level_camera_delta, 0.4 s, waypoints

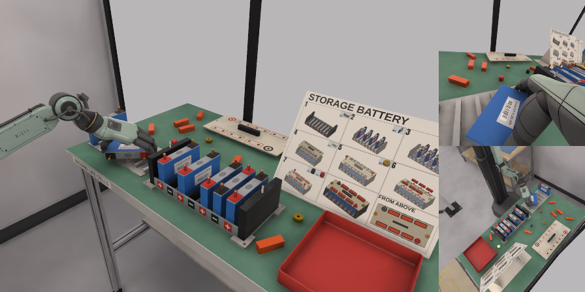R -295 515 873, 0 93 38, 100 -3 9, 115, tips 21 -28 140, 27 137 143, 5 135 146, -16 135 140. Base. Camera 1414, 1 49 87, 100 -2 0

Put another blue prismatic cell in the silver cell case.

R499489501500500501500t497507502i500485505m500487502r501496501 B500500500
